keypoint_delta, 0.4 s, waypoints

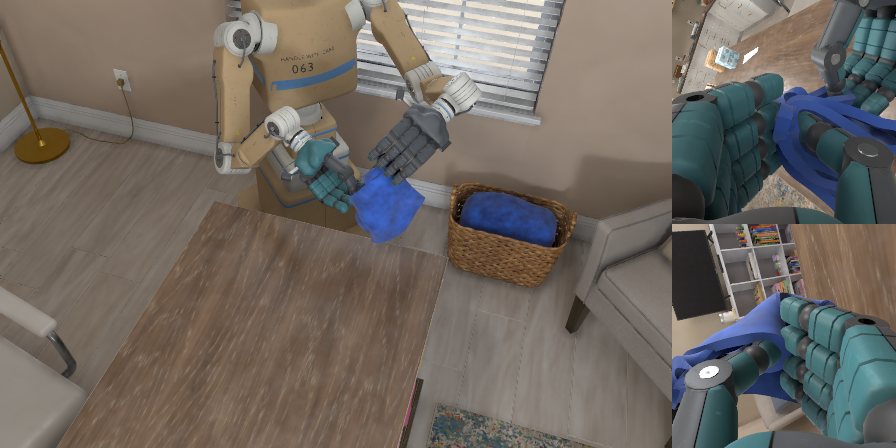R 44 1174 1195, 69 41 -59, -24 91 34, 0, tips 0 -14 181, 43 7 183, 14 7 183, -14 7 183, -43 7 183. L 129 1062 1184, -71 43 -56, -9 74 67, 6, tips 0 21 180, 43 -11 183, 14 -11 183, -14 -11 183, -43 -11 183. Camera 2145, 0 73 68, 100 0 0

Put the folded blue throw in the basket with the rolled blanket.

R508503517486496483485505487t500513494i500496498m500496498r500496498l500496498 L500500500500495496499503503t500486495i500506498m500506498r500506498l500506498
